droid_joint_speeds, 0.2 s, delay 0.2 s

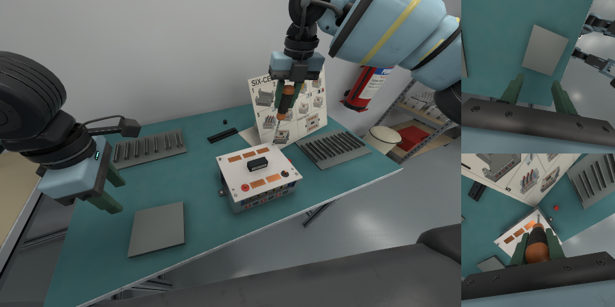R joints 131 35 -88 81 -79 103 -123, 563 -224 255, 1 0 -100, -18 -98 0, 29. L joints 123 50 -79 128 105 -100 2, 372 195 193, -1 0 -100, -98 -21 1, 52. Torso joints 420. Base. Head -9 47. Camera 186 -12 478, 67 -10 -73, -15 -99 0

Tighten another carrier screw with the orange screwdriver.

[0.09, 0.00, -0.18, 0.00, 0.08, -0.10, 1.47, 1.00, 0.00, -0.01, 0.00, -0.01, 0.00, -0.01, -0.01, 0.52, -0.003, 0.000, 0.000, 0.00, 0.00, 0.00]
